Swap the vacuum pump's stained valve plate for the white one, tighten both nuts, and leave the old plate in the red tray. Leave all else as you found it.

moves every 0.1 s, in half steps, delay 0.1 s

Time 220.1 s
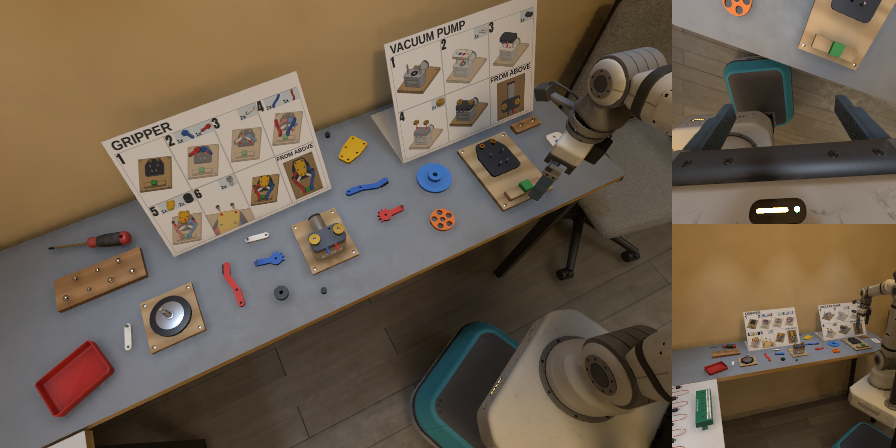C563 R595660354500600500565500576110e617578266

hold
B500500503
B502500512
B503500527
B504500543
R499500498 B506500559
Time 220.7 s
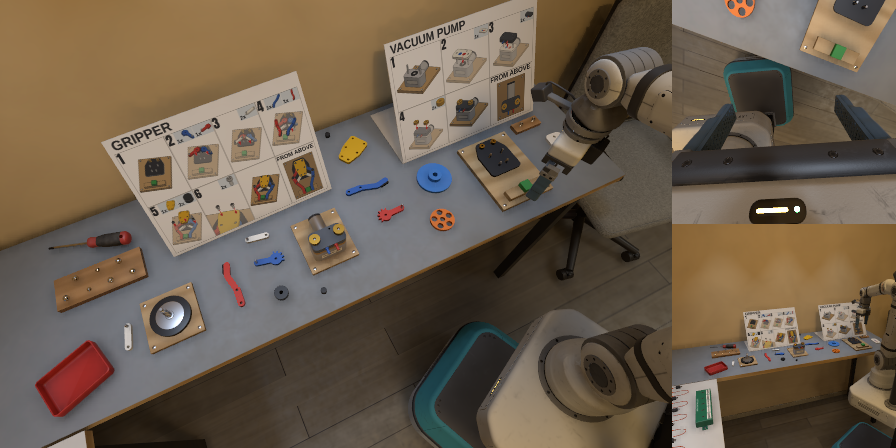C563 R592660353500600500564500577110e616578266

B508501573
B509501585
R500500500 B509501597
B510502606
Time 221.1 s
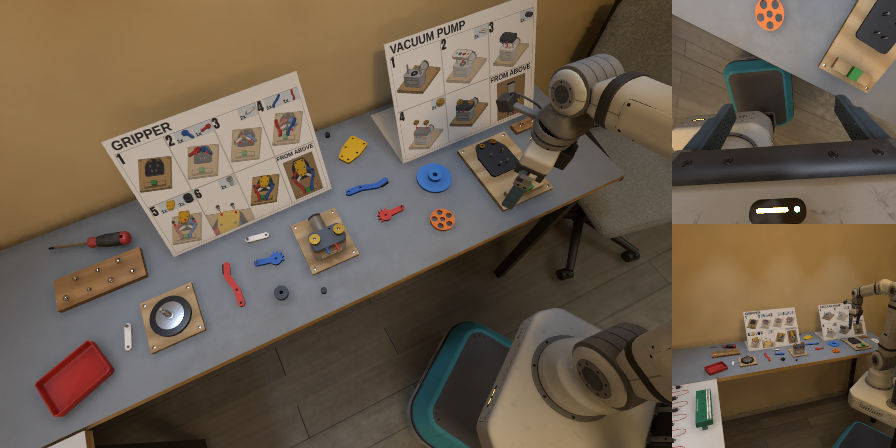C563 R580660350500600500555500583110e613578267

B510501611
R503500500500498500500 B510502614
B511504610
R492500496 B509502604
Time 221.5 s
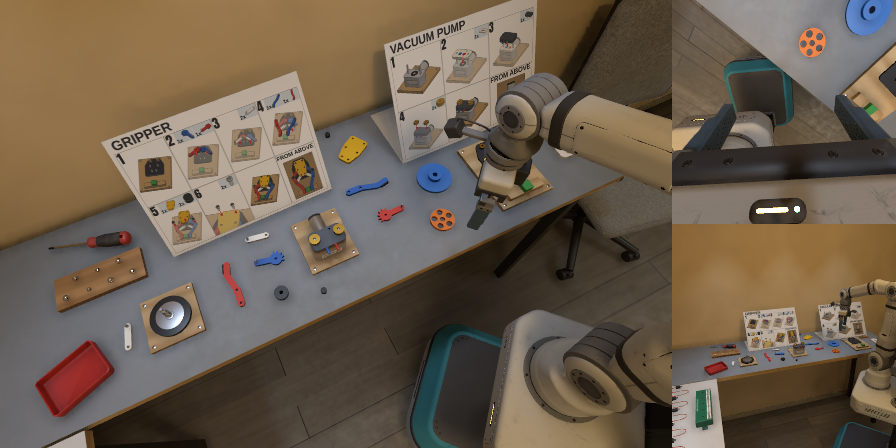C563 R556660339500600500533500595110e608578266

B507502595
B509506579
B506503565
R506500508 B504503551
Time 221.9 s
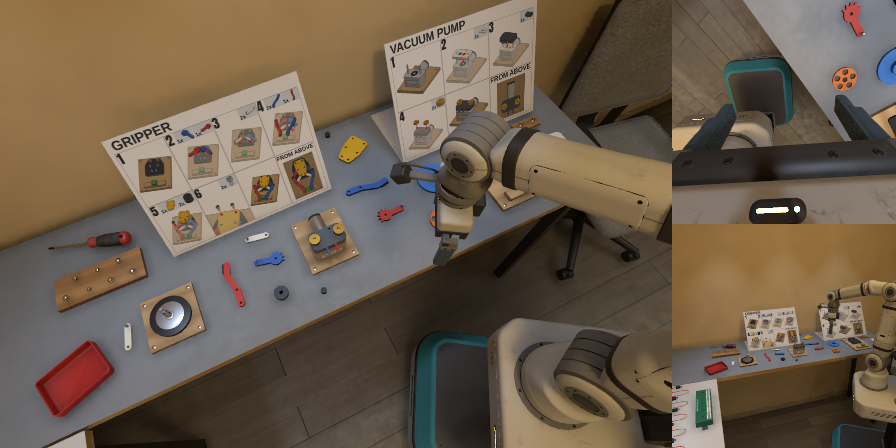C563 R536660323501600501511499599110e605578264

R505500504 B503505536
R496500495500502500500
B503504511
R504498502 B510505504
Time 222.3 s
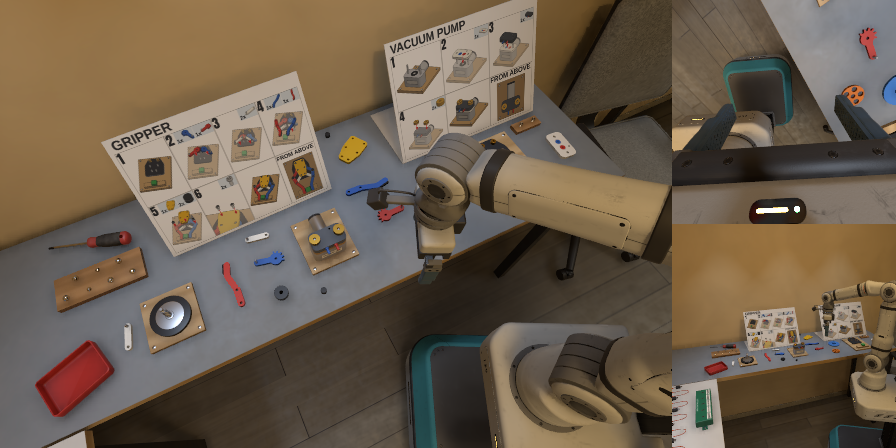C563 R531660317500600500502500600110e603578264

R494502499 B519504496
B528503486
B536502478
B542501472
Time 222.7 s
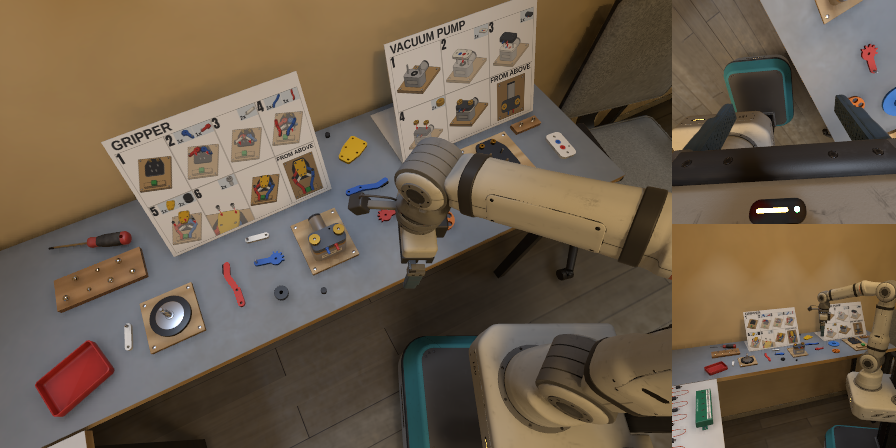C563 R522660315500600500500500600110e595578263

B546500466
R501500502 B550499463
B553498461
B554497461
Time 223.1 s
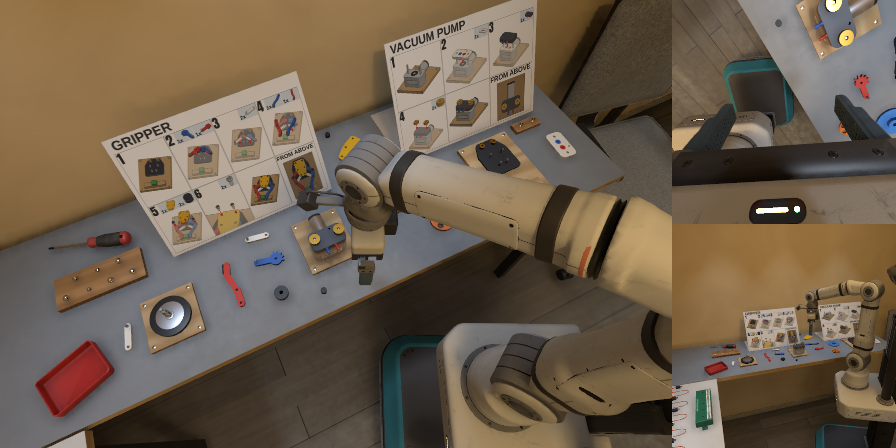C563 R503660317500600500502500600110e575578264

B552496462
B549495464
B545495470
B539495475
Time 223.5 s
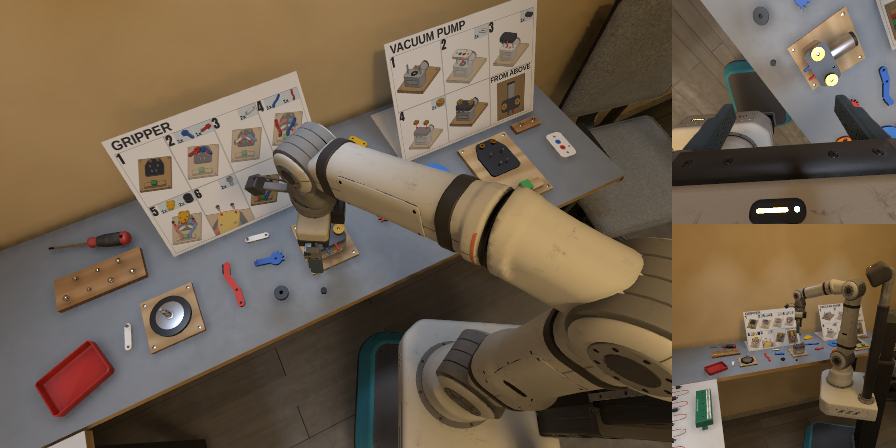C563 R484660323500600500508500600110e553578265

B531494480
B523494488
R500500500 B513493497
hold
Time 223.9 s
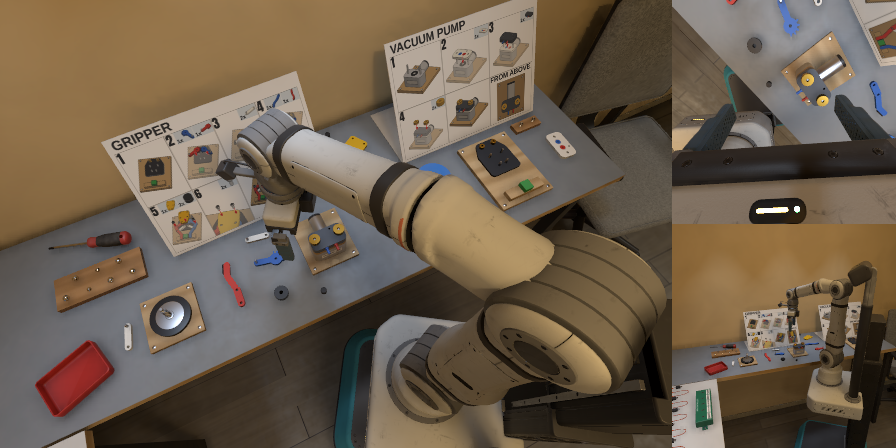C563 R473660328500600500514500599110e539578267

hold
hold
hold
hold
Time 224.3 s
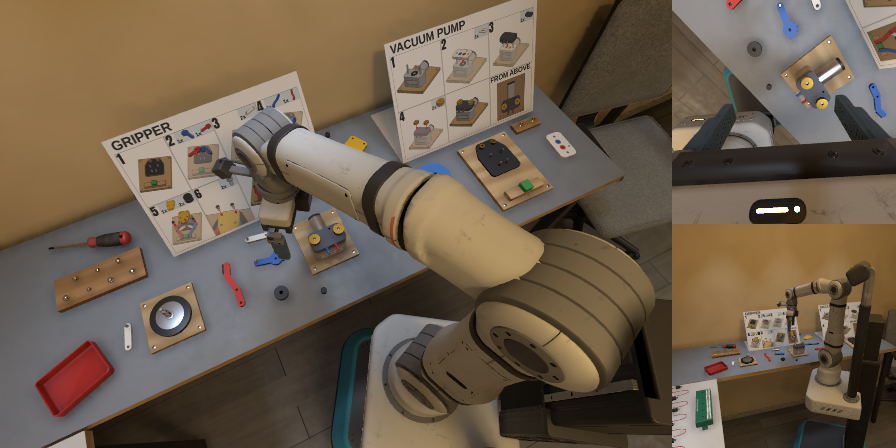C563 R472660329500600500514500599110e538578267

hold
hold
R509510506500506500460 B500500500
R518522511500518500460
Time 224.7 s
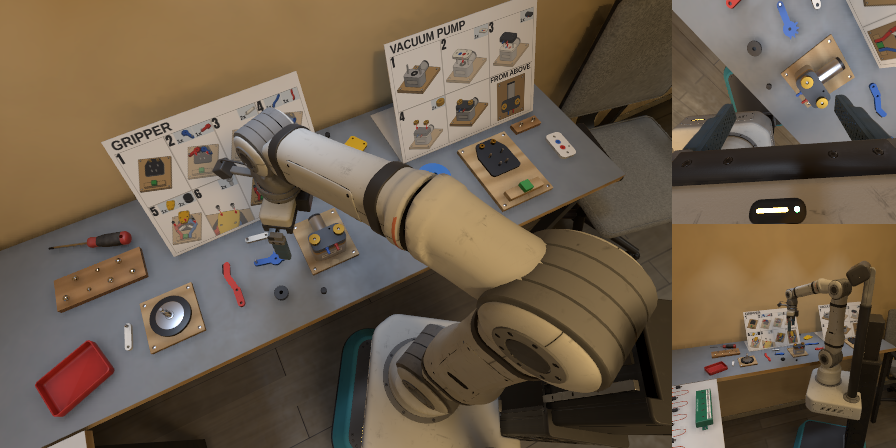C563 R473660328500600500514500599110e539578267

R525530517500544500460
R523534518500566500460
R523534518500578500460
R526532515500582500460
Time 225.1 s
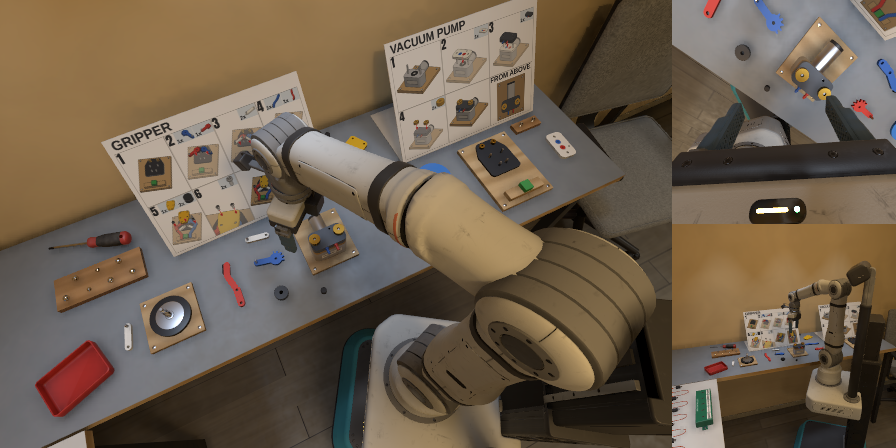C563 R477666332500600500542500591086e538578267

R526532518500582500460
R526532518500582500500
R524532519500582500500
R526532518502582499500
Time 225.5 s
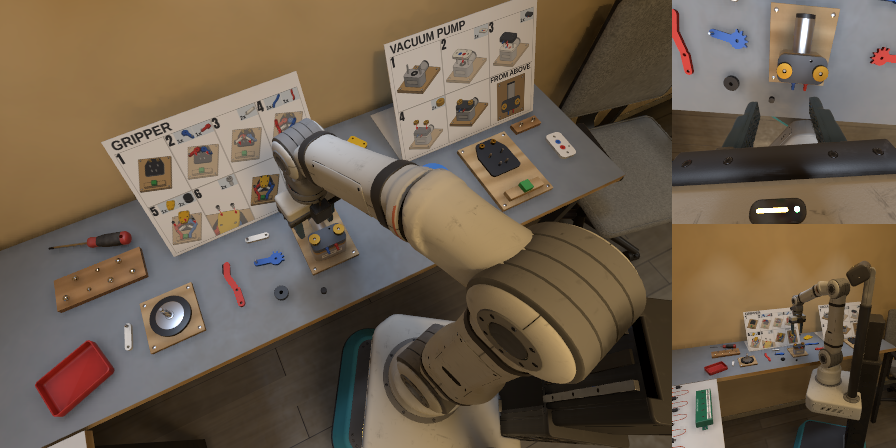C563 R483673335500600500586500550050e537578269

R526532518502582499500
R527532517500582500500
R526532518500580500500
R525532517500572500500
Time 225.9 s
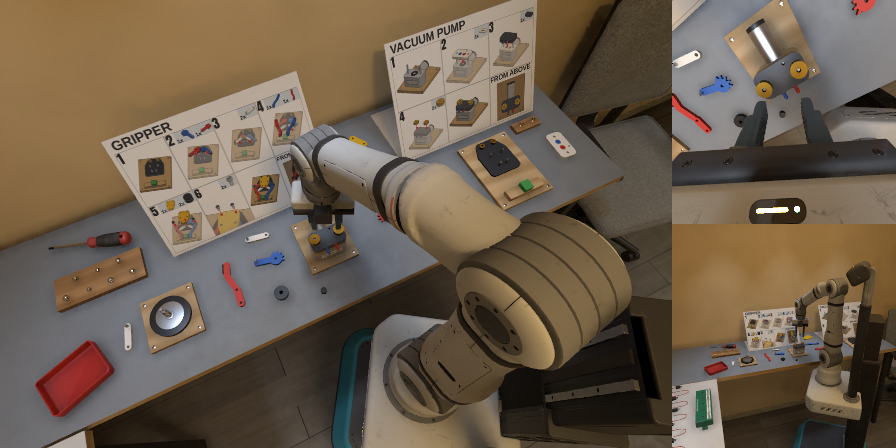C563 R488680339500600500600500491037e535578271

R519528513500550500500
R515520511500524500500
R509510506500508500500
hold
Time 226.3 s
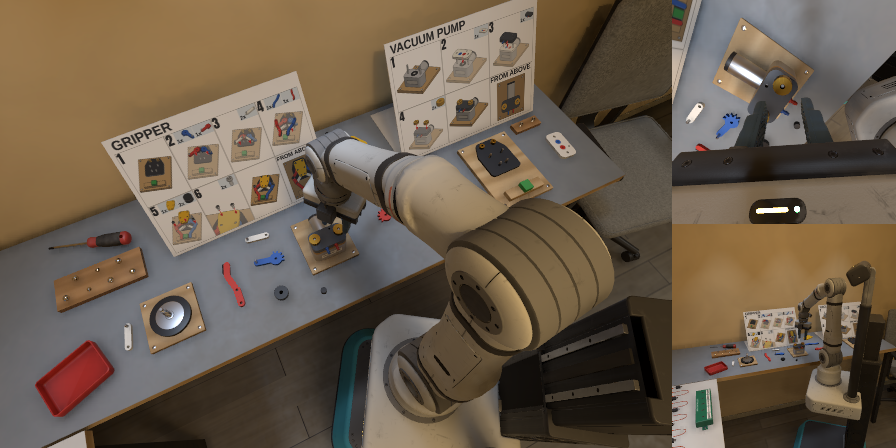C563 R493686342500600500589500455037e533578274

hold
hold
R500512507500500500503
R501528512
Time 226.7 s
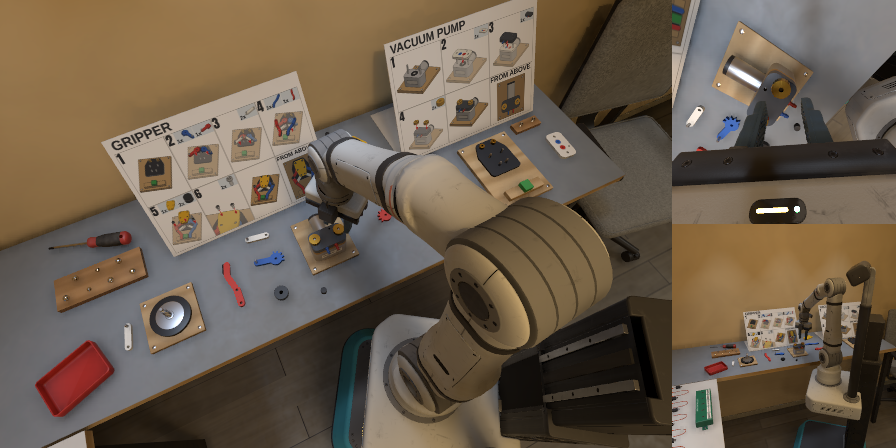C563 R493686342500600500589500454037e533578275

R501538512
R500540507500500500495
R501534504
R500526503
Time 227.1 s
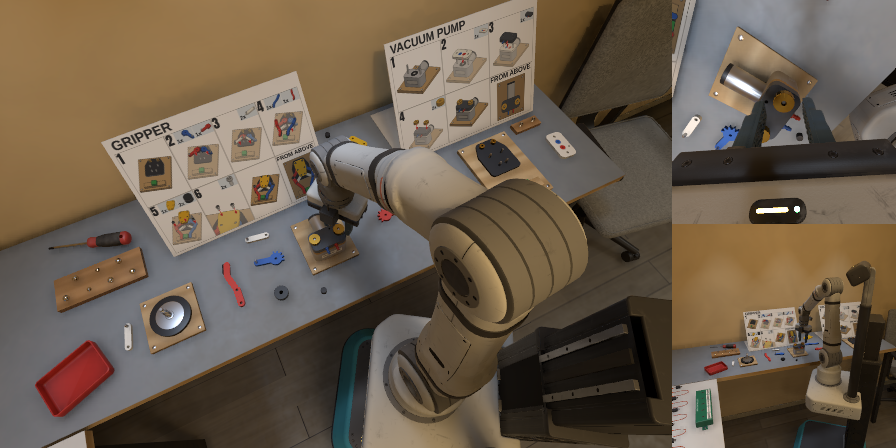C563 R493693344500600499589500454040e530579280

R500512500
hold
hold
R500500500500500500480
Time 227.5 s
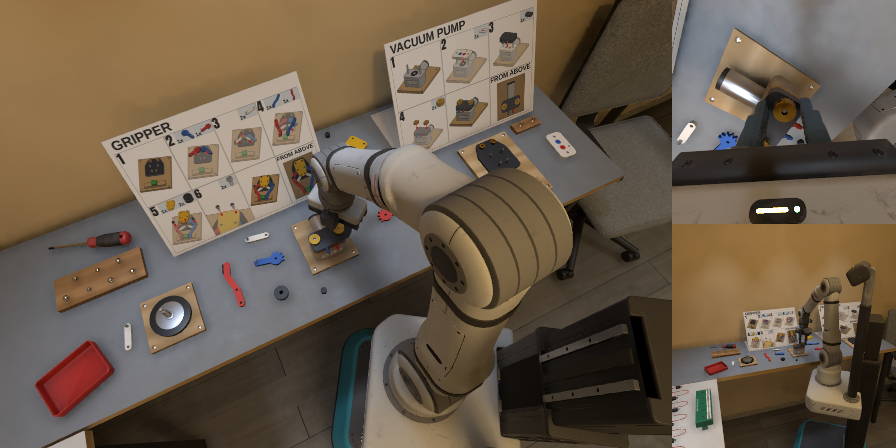C563 R493697345500600499589500454035e529579282

hold
hold
hold
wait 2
R500500500500456500500
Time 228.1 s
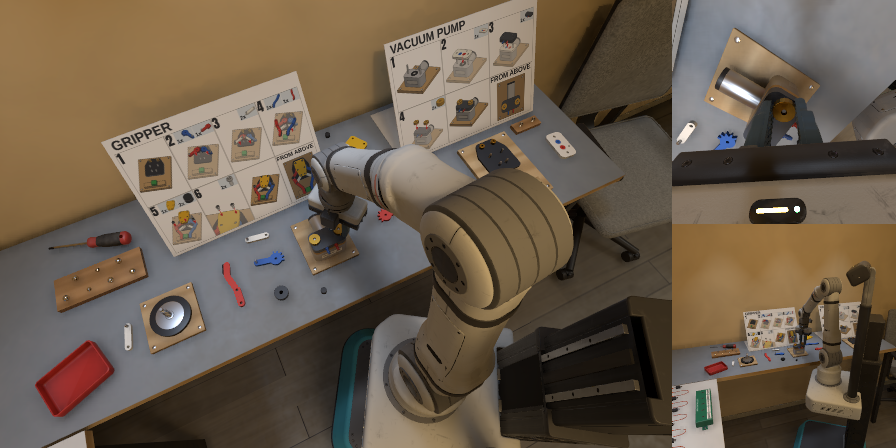C563 R493697345500600499589500454024e529579282

R500500500500412500500
R500500500500394500500
R500500500500394500500
R500500500500394500500
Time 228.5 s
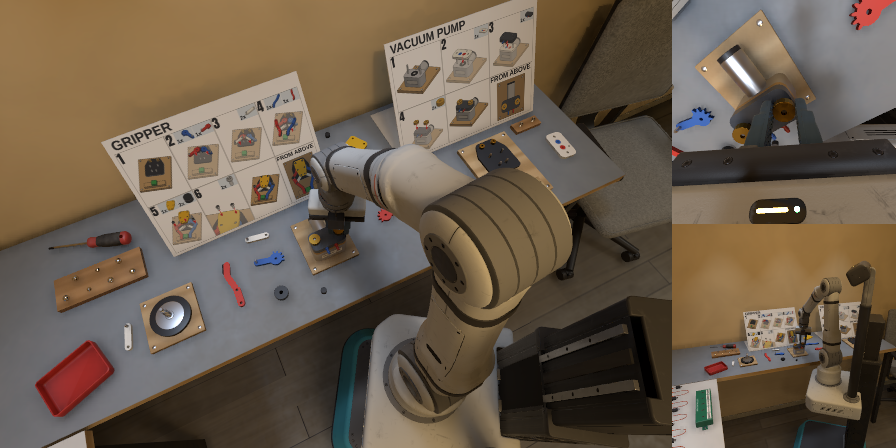C563 R493697345500600499600500493024e528579283

R500500500500394500500
R500500500500394500500
R500500500501394502500
R500500500501394502500
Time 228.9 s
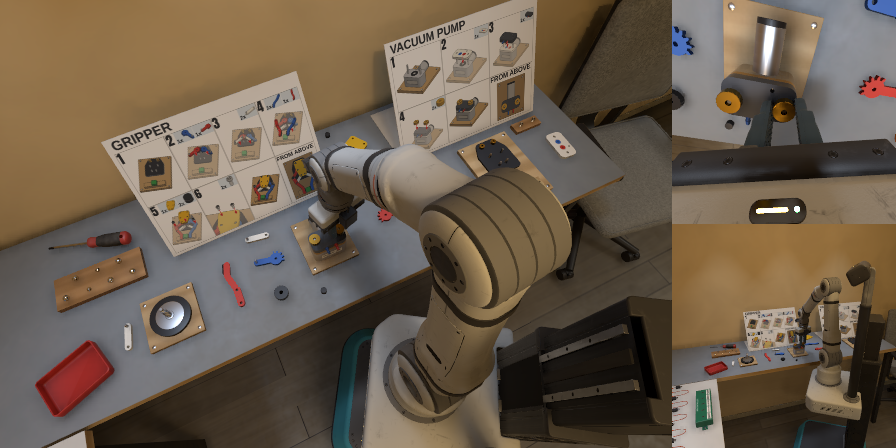C563 R493697345501600500569500573024e528579283

R503500500500394500500
R503500500500394500500
R503500500500394500500
R503500500500394500500
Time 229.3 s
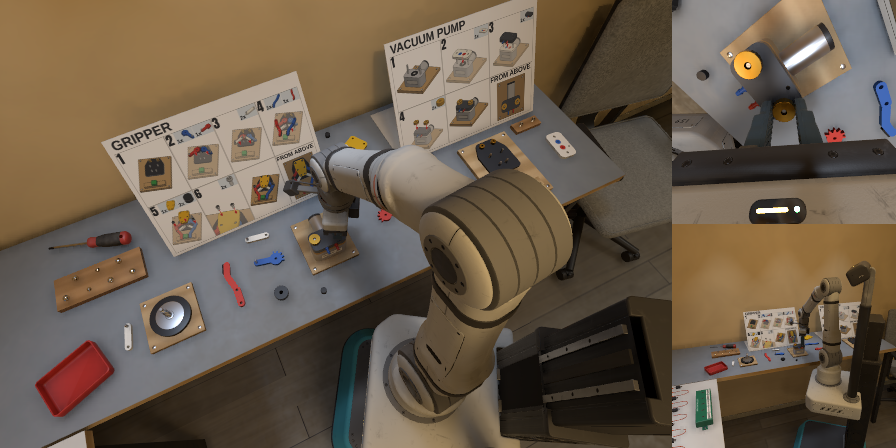C563 R493697345500600500497500600024e529579282

R501500502502394499500
R502500503502394499500
R502500503500394500500
R502500503500394500500
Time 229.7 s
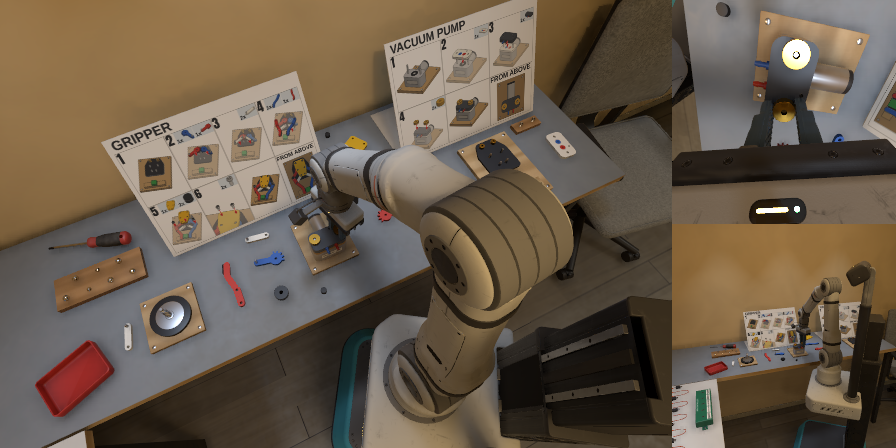C563 R493697344500600500428500569024e529579282

R502500503500394500500
R501500504503394500500
R501500504503400500500
R501500504501436502500
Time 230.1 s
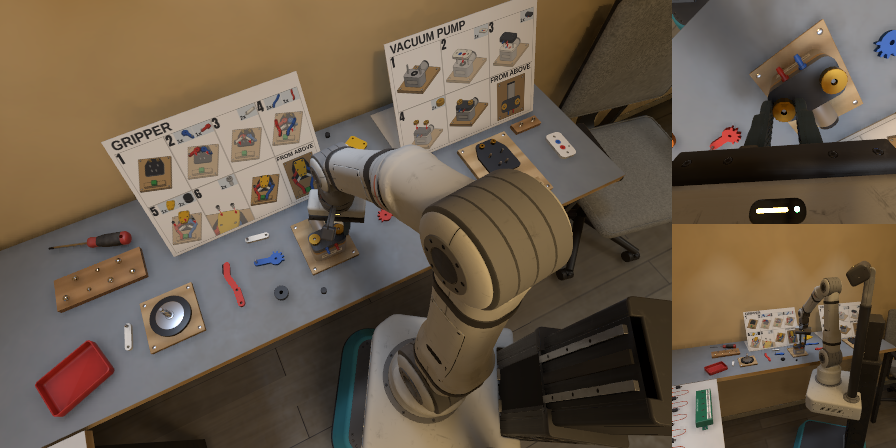C563 R493697344500600499400500498024e529579282

hold
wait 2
R500500500500500500500
hold
hold
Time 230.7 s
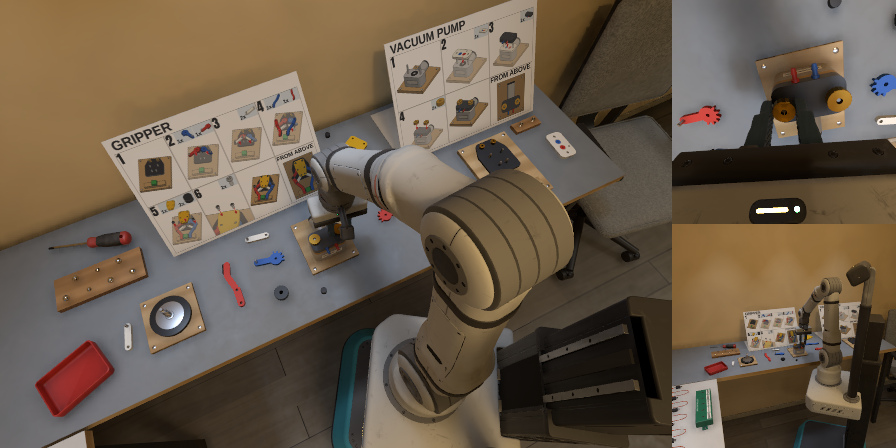C563 R493697344499600499405499470024e529579282

hold
R500500500500500500514
R500500500500500500508
hold
hold
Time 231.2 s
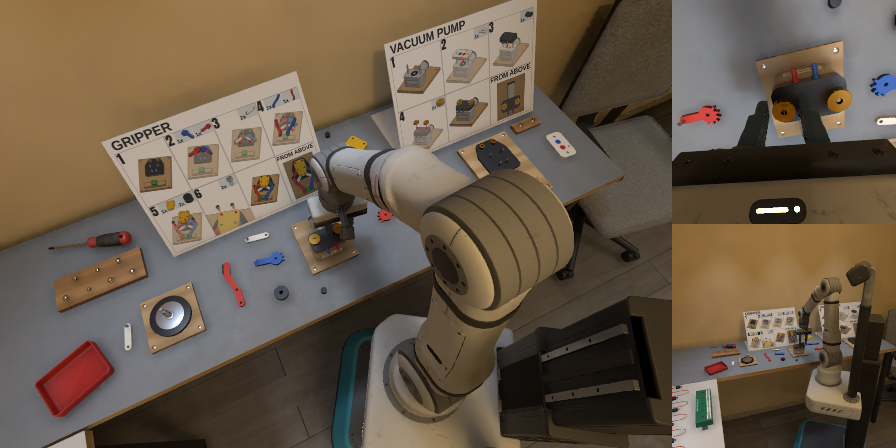C563 R493697344499600499405499470037e529579282

hold
hold
R501500502500518500500
R500498503502562499500
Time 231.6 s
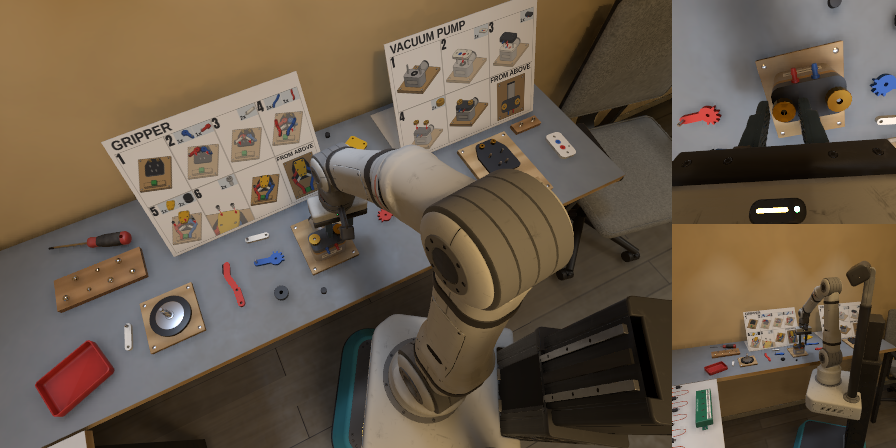C563 R493697344499600499404499471032e529579282

R500498503502598499500
R498500501500610500500
R500500500500612500500
R500500500500614500500
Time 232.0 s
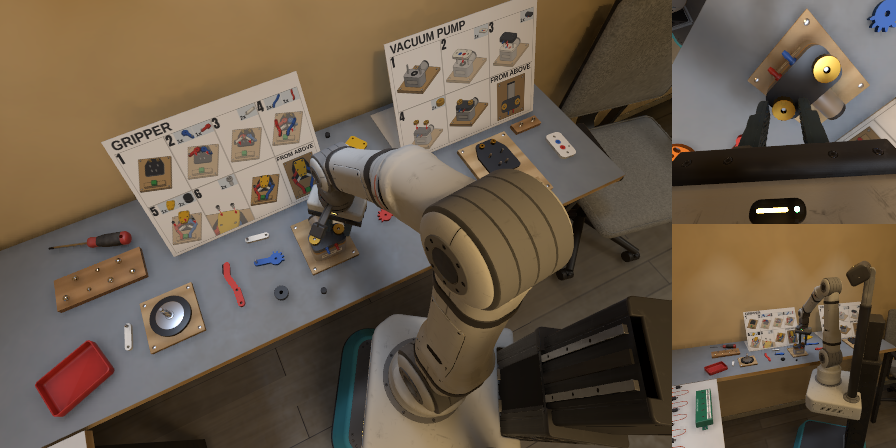C563 R493697345500600500408500539032e529579282

R500500500500614500500
R500500500500614500500
R500500500500614500500
R499498498500614500500
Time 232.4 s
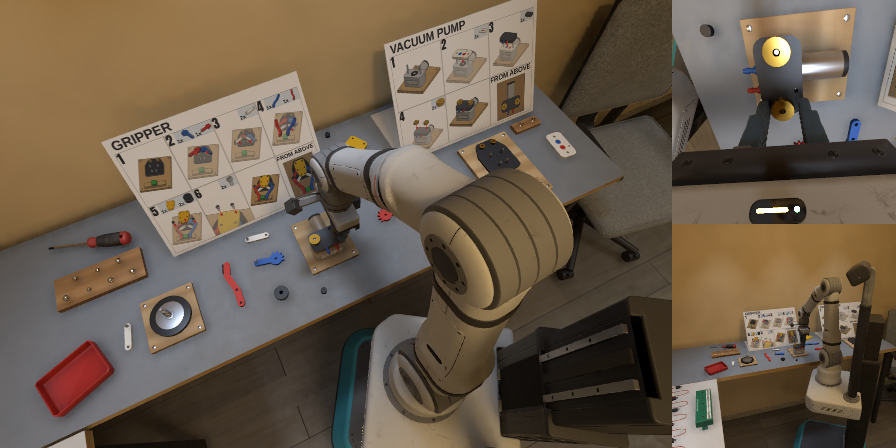C563 R493697345500600501468499595032e529579282

R500500500500612500500
R500500500500612500500
R500500500500614500500
R500500500500614500500
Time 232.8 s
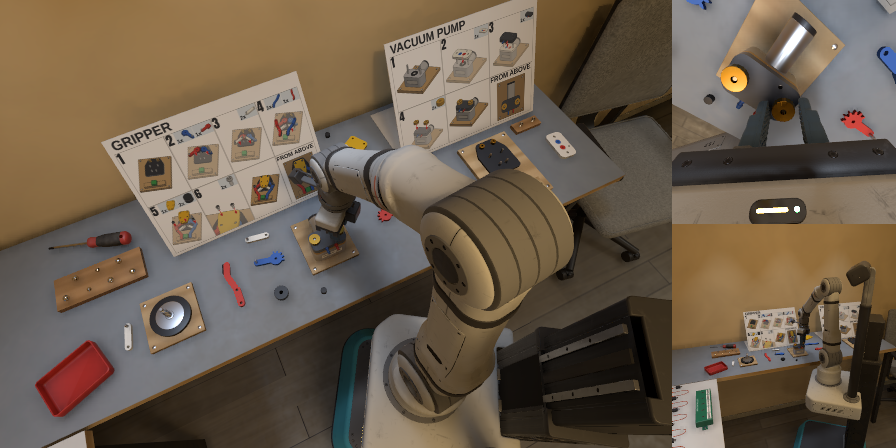C563 R493697345500600501548499587032e529579282

R500500500498614501500
R500500500498614501500
R500498500500614500500
R500498500500612500500
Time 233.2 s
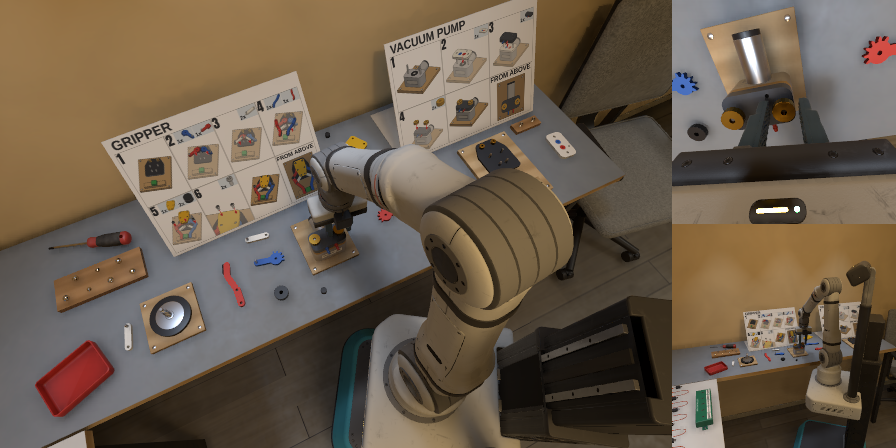C563 R493697345500600500598500522032e529579282

R500500500500612500500
R500500500500614500500
R500500500500614500500
R502500499500614500500
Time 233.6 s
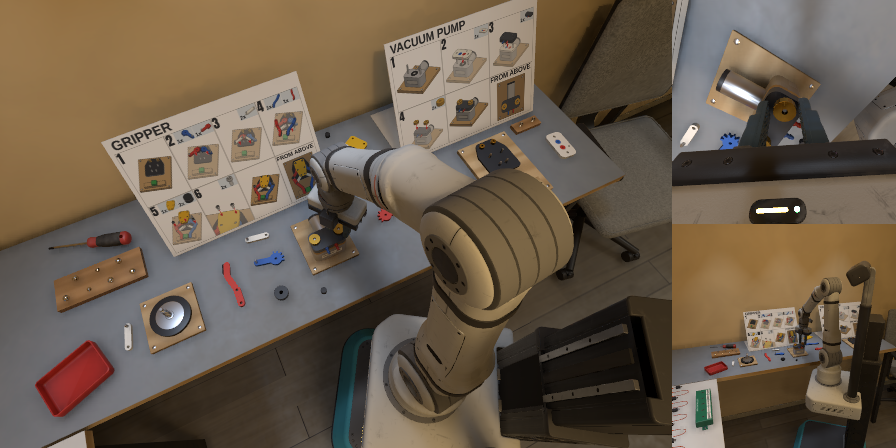C563 R493697345500600500582500442032e529579282

R502500499500612500500
R500500500500612500500
R500500500500614500500
R500500500500614500500
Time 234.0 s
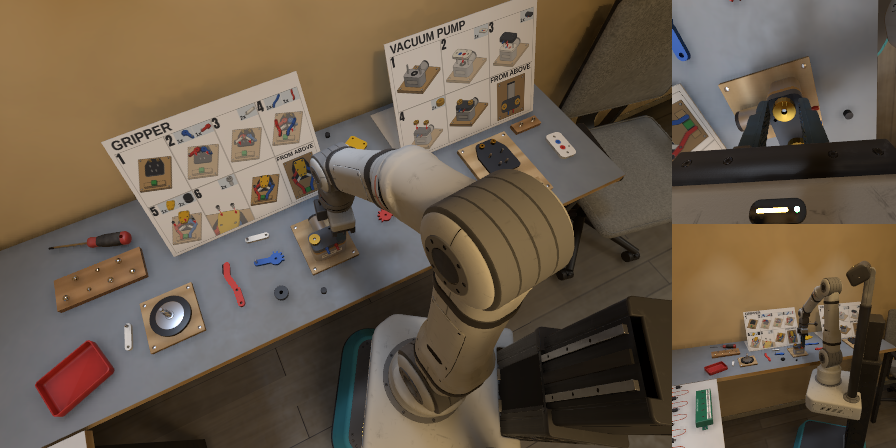C563 R493697344500600499512499401032e529579282

R500500500500614500500
R500500500500614500500
R500500500500596500500
R500500500500552500500
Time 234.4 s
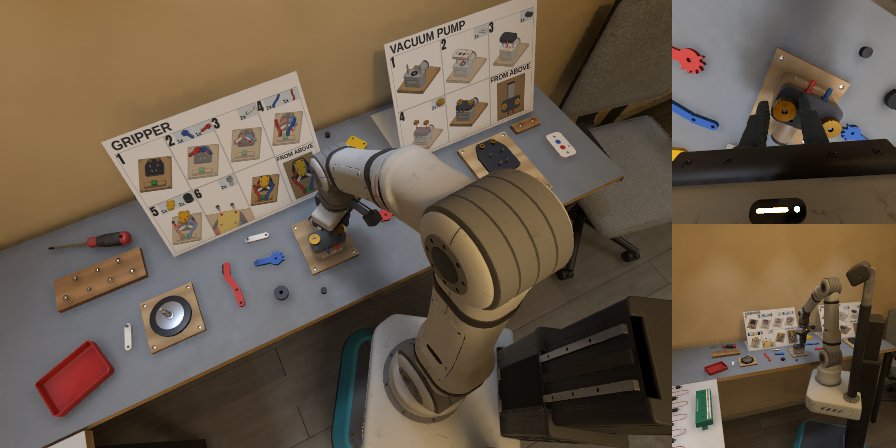C563 R493697344500600499435499424032e529579282

R500500500500516500500
hold
R500500500500500500489
hold
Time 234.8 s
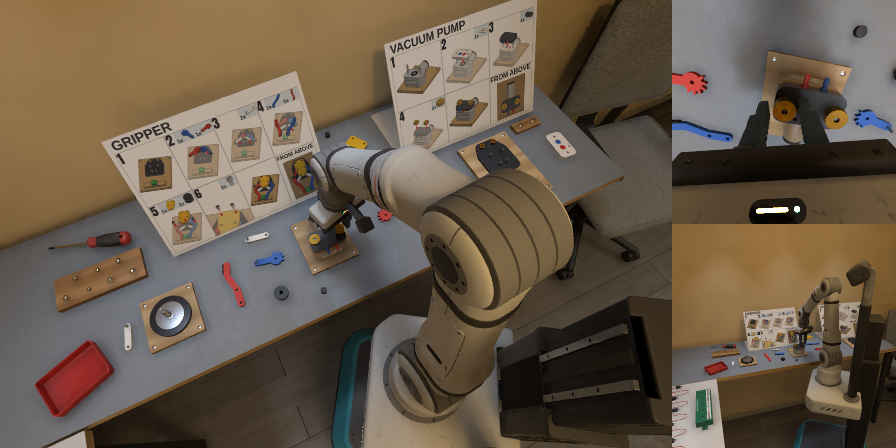C563 R493697344499600500425499434032e529579282

hold
hold
R500498500500482500500
R500498500500440500494
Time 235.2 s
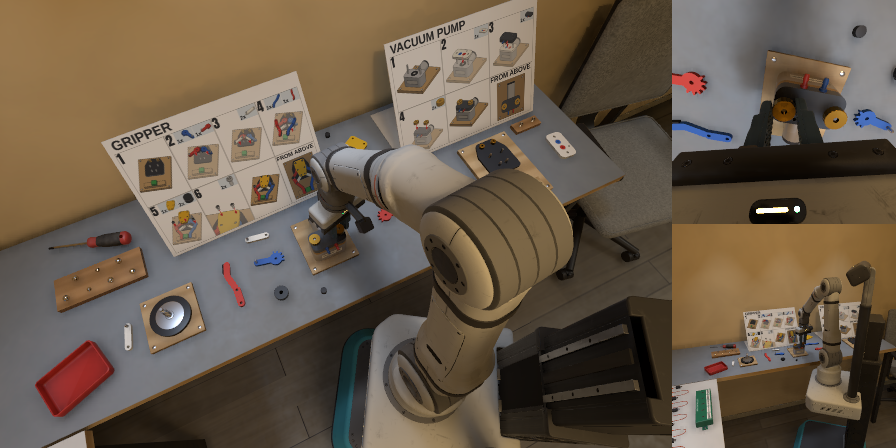C563 R493697344499600499426499433024e529579282

R501498502500402500500
R501498502500388500500
R501498502500388500500
R501498502500386500500
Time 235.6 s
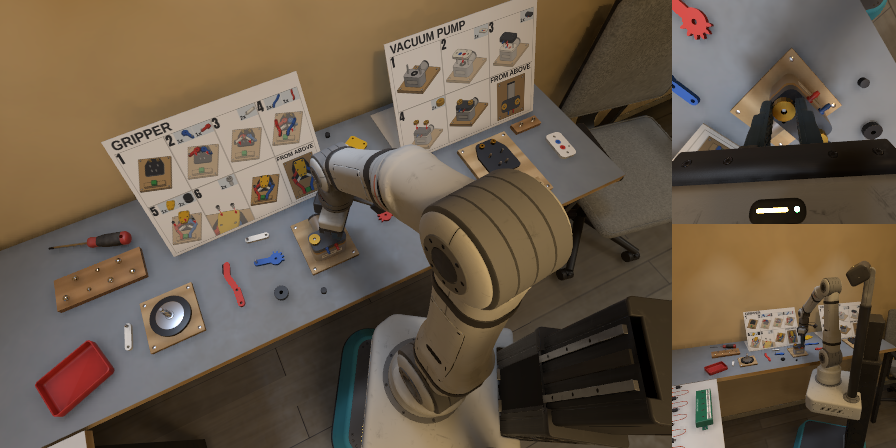C563 R493697344500600499486499401024e529579282

R501498502501386502500
R501498502501386502500
R501498502500388500500
R501498502502388499500
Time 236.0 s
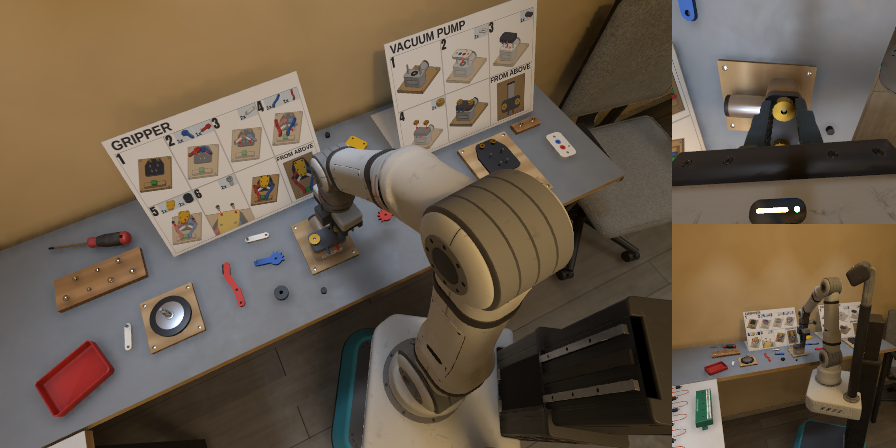C563 R493697344500600499564500423024e529579282

R501498502502386499500
R501498502500386500500
R501498502500386500500
R501498502500386500500
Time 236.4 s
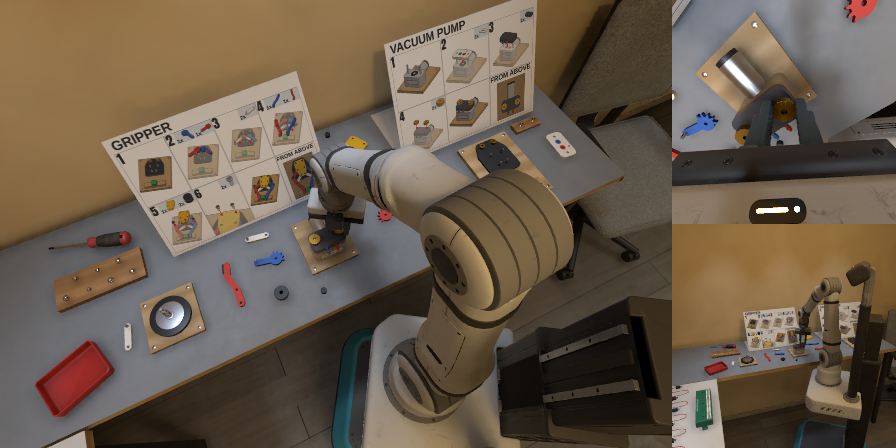C563 R493697345500600499600500496024e529579282

R500498500500386500500
R500498500500386500500
R501498502501388502500
R501498502501388502500
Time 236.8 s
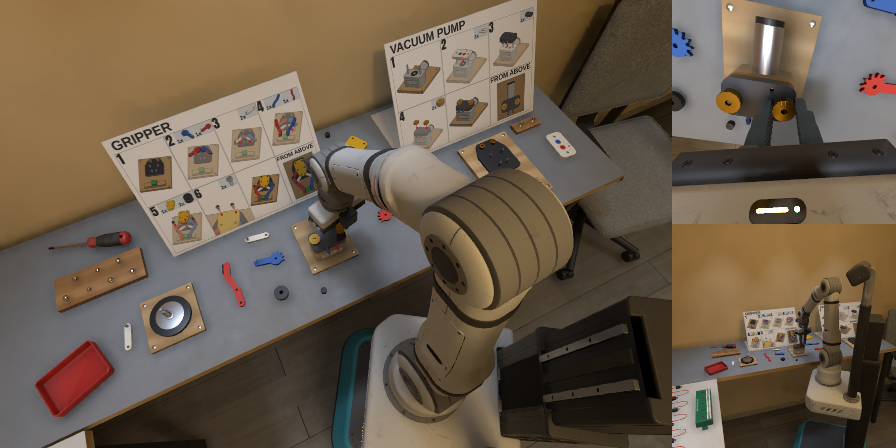C563 R493697345501600500570500572024e529579282

R501498502500386500500
R501498502500386500500
R501498502500386500500
R501498502500386500500
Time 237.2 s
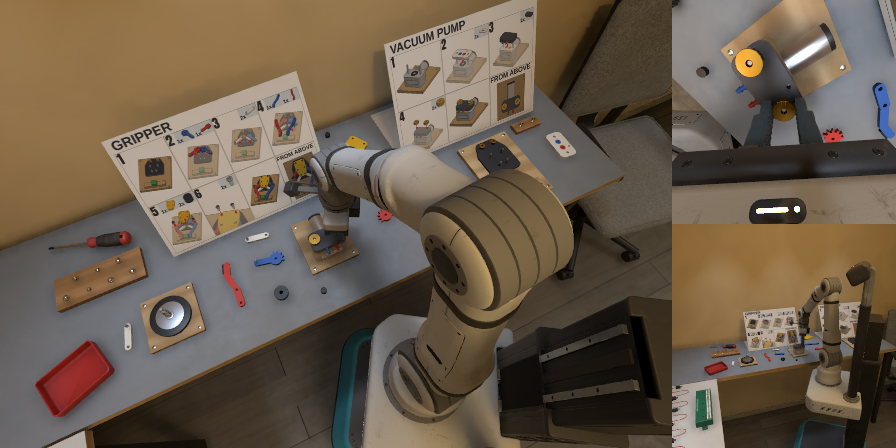C563 R493697345500600500494500600024e529579282

R501498502500386500500
R501498502500388500500
R500498503500388500500
R501498502501386502500
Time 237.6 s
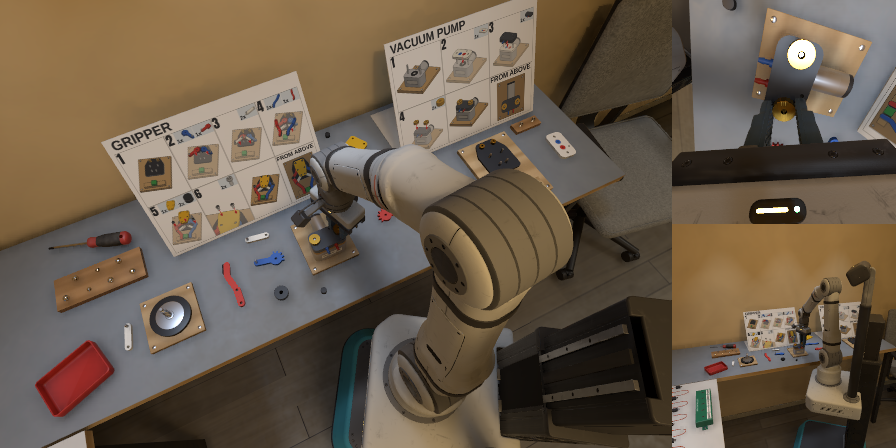C563 R493697345500600500422500563024e529579282

R501498502501386502500
R501498502501386502500
R501498502500404500500
R501498502502446499500
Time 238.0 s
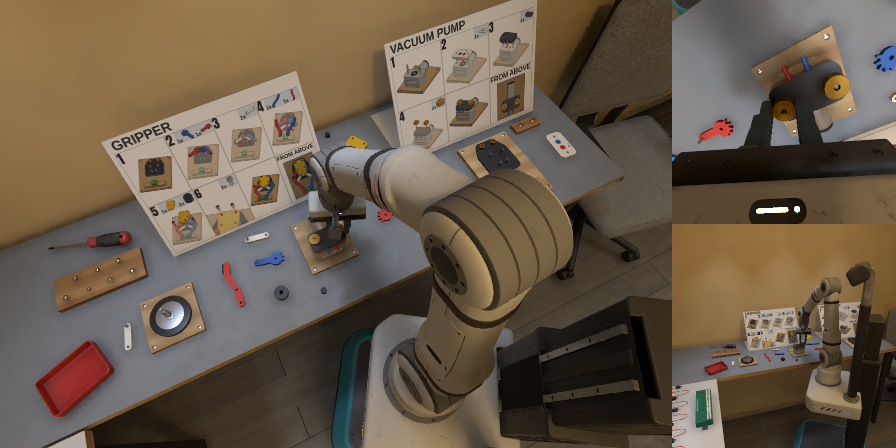C563 R493697344500600499401499485024e529579282

hold
hold
R501498502500500500514
R501498502500500500508
hold
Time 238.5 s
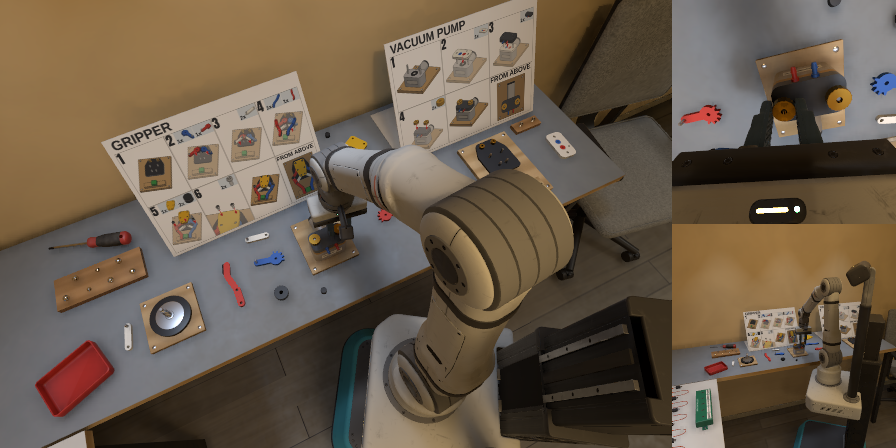C563 R493697344500600500405500470024e529579282

hold
R500498500500504500500
R500500500500538500500
R500500500500582500500
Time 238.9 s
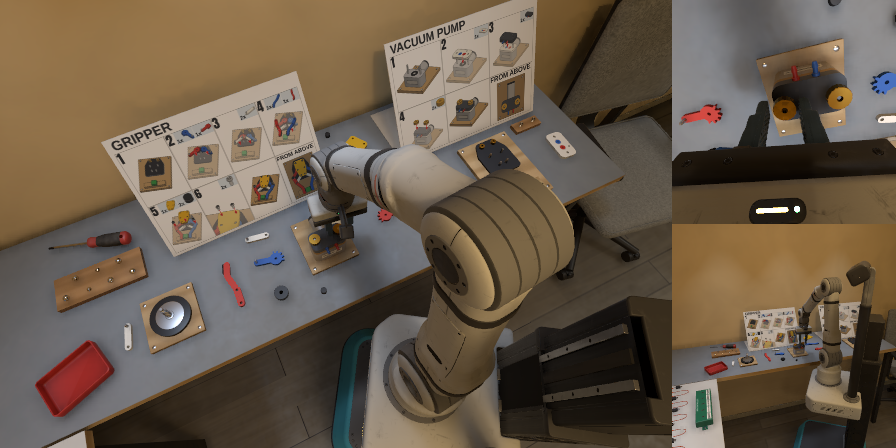C563 R493696345500600500404500471032e529579282

R500500500500608500500
R500500500500614500500
R500500500500614500500
R500500500500612500500
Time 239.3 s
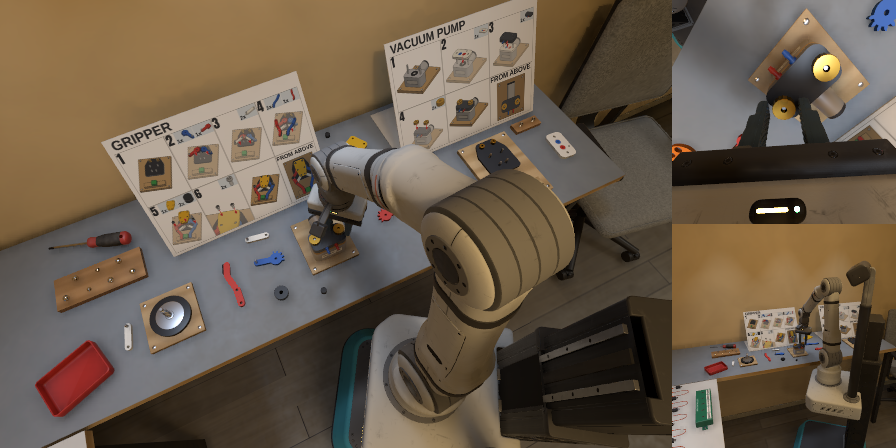C563 R493696345499600500408499540032e529579282

R499500498500612500500
R499500498500614500500
R500500500500614500500
R500500500499614498500
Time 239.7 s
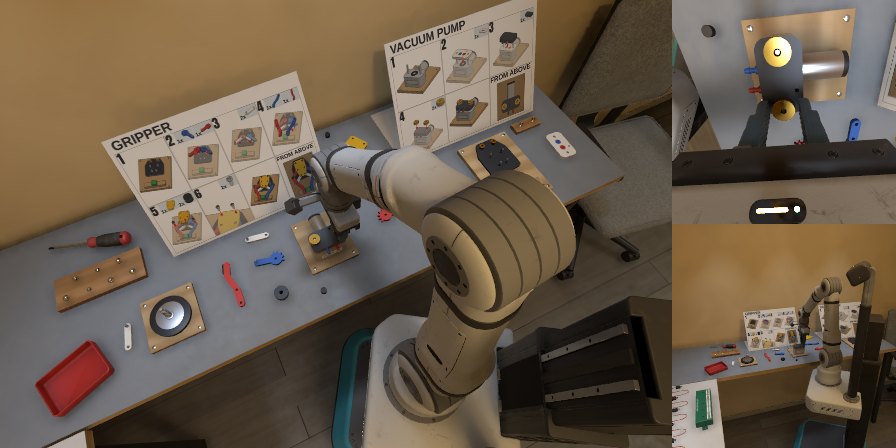C563 R493696345500600501468499595032e529579282

R500500500499614498500
R500500500500612500500
R500500500500612500500
R500498500500614500500
